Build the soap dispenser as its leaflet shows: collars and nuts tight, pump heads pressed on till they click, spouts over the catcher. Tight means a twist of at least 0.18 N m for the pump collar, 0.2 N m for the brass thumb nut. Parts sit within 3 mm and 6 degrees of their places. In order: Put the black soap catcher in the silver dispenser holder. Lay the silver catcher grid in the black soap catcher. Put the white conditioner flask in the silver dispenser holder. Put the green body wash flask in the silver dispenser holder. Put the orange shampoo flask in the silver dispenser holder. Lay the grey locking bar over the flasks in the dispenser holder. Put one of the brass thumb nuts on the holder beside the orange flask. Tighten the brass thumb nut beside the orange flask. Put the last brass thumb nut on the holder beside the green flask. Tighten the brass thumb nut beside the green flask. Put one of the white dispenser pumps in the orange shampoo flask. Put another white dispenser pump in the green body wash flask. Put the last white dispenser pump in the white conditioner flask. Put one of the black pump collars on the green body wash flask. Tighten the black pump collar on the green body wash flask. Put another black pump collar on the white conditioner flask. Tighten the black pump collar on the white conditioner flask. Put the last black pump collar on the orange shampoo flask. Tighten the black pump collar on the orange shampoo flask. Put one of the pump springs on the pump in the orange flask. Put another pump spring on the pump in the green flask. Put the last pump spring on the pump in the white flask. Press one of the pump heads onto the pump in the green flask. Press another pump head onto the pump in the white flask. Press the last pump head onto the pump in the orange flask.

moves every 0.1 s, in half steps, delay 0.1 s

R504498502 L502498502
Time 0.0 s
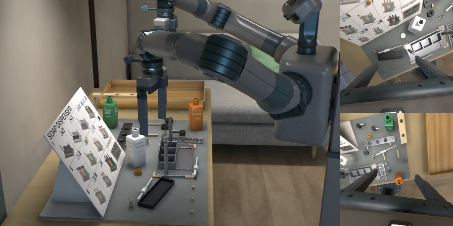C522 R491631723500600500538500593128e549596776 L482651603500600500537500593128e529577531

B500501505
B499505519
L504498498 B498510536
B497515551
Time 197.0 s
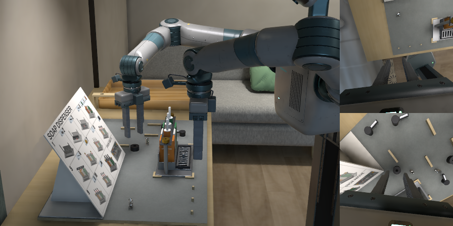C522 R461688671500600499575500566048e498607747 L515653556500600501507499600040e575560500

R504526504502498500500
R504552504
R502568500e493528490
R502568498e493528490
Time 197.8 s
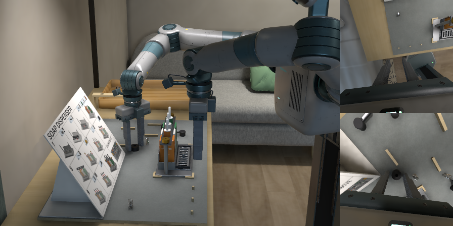C522 R461702671500600500575499567048e497612745 L515653556500600500507500600040e575560500

hold
hold
R500498500500500500460
R502498500500500500460
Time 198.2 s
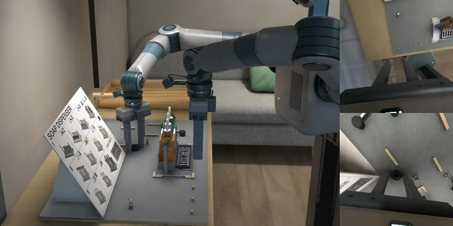C522 R461703671500600500575500567045e497613745 L515652556500600500507500600040e575560500

R502498500500500500460
R502498500500500500490
R502498500500500500490
R502498500500500500490
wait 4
R502476502
R502452502500492500500
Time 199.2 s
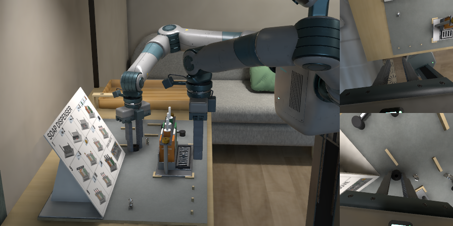C522 R461703671500600500575500567032e497613745 L515653556500600500507500600040e575560500

R502424500500470500500
R504408500500444500500
R510400497500424500500
R520402495500414500500
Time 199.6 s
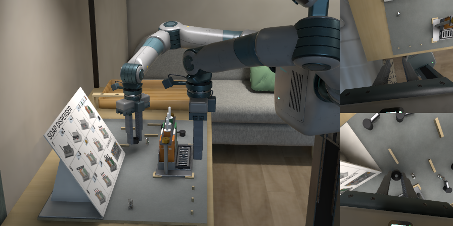C522 R461694671500600500565500576032e498609746 L515653556500600500507500600040e575560500

R531406492500410500500e506456504
R539410489500410500500e506454502
R547412489500410500500
R553414486500410500500
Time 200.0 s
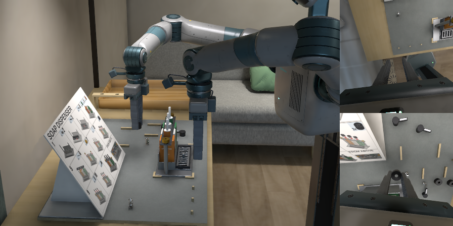C522 R465678670500600500521500598032e500602748 L515653556500600500507500600040e575561500

R557418484502410498500
R561420482502410498500
R563420482502410498500
R563420482500410500500e504464494
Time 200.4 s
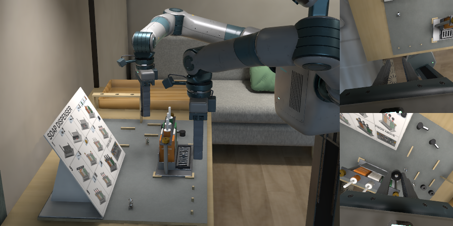C522 R475663668500600500464500593032e501595748 L515652556500600500507500600040e575560500

R565420483500410500500
R567422481500410500500
R567426483500410498500
R563432482500414498500
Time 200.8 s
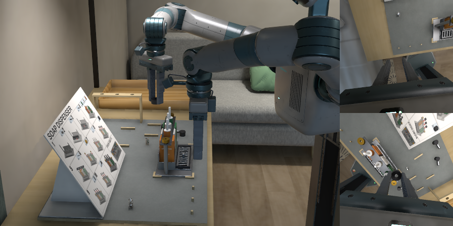C522 R484652665499600500427500568032e502590748 L515652556500600500507500600040e575560500

R553450484502426498500e497476486
R541470489502444500500
R528486494500466500500
R514494497500484500500
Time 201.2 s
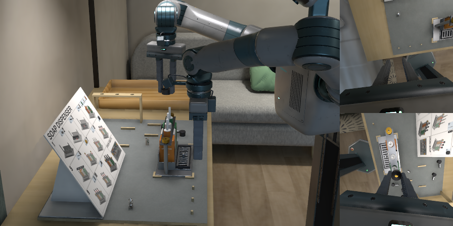C522 R493643662500600500405500531032e502586746 L515653556500600500507500600040e575560500

hold
hold
hold
R506526506
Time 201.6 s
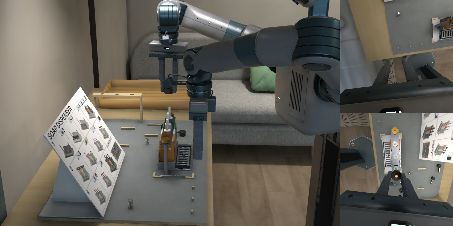C522 R494642662500600500403500524032e502586746 L515653556500600500507500600040e575560500

R509552509
R509576509
R504578506
R502562502
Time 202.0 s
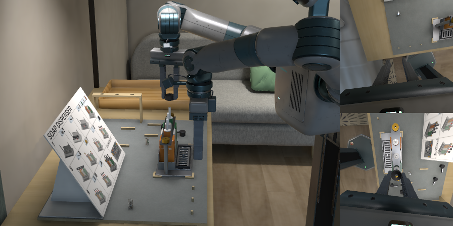C522 R495651663500600500403500524032e501589747 L515652556500600500507500600040e575560500

R502540500
R502522500e498510500
R502514500e500502502
R502510500
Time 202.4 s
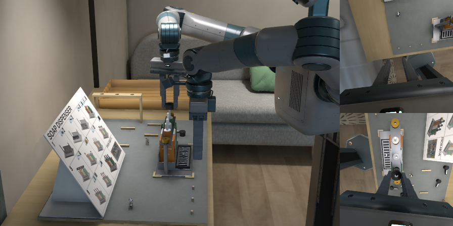C522 R495658663500600500403500524032e501594748 L515653556500600500507500600040e575560500

R502506500
hold
R502500500
hold
hold
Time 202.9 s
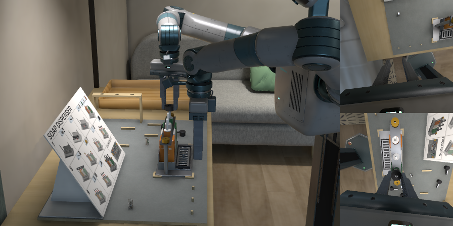C522 R495659663500600500403500524032e501594748 L515653556500600500507500600040e575561500

hold
hold
R502498502
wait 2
R502500502
R500504502
R500506502
R502508502
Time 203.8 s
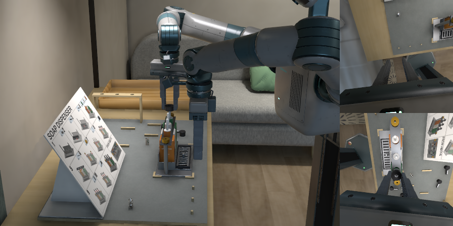C522 R495660664500600500403500524032e501595748 L515653556500600500507500600040e575561500

R502508500
R504510500
hold
hold
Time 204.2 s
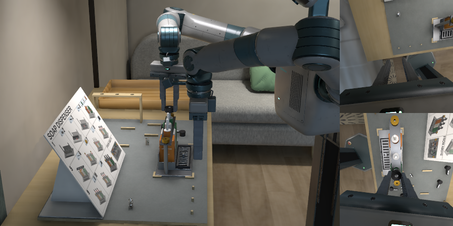C522 R495661664500600500403500524032e501595748 L515653556500600500507500600040e575561500

hold
R502498500
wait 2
R502510500
R502522500
R502528500
